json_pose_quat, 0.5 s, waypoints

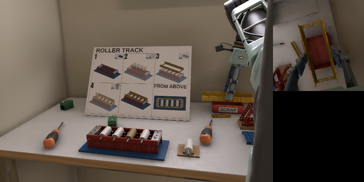R 641 -281 74, 8 19 -98, 90 -44 -1, 73. Base. Camera -208 274 347, 95 -19 -26, -21 -98 -3
{"arm": {"position": [0.641, -0.281, 0.074], "rotation": [0.058, -0.844, -0.526, -0.085], "gripper": 0.073}, "base": [0.000, 0.000, 0.000]}

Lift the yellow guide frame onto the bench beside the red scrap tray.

{"arm": {"position": [0.641, -0.281, 0.062], "rotation": [0.059, -0.845, -0.526, -0.083], "gripper": 0.060}, "base": [0.000, 0.000, 0.001]}
